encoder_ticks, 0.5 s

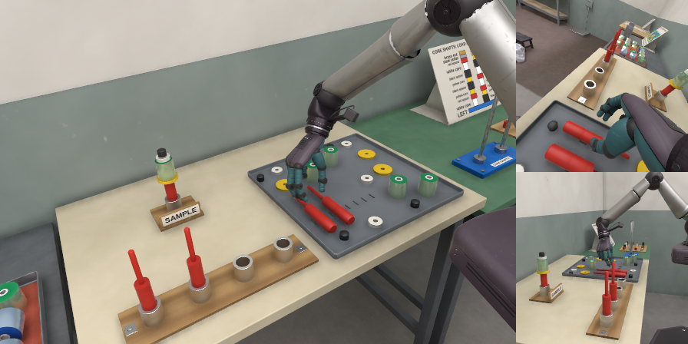R joints -35 46 -6 83 47 68 -98, 407 347 88, -27 -11 -96, -31 95 -2, 40, tips 15 19 124, 24 74 126, 6 74 126, -10 40 66, -21 39 60. Torso joints 630. Base. Camera -308 597 628, 83 -14 -53, -21 -97 -7
1655,2574,1979,2997,2586,2817,935,40,15,19,124,24,74,126,6,74,126,-10,40,66,-21,39,60,630,0,0,2048

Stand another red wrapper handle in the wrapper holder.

1684,2626,1988,2974,2598,2828,922,41,15,18,124,24,74,126,6,74,126,-10,40,65,-21,39,60,630,0,0,2048
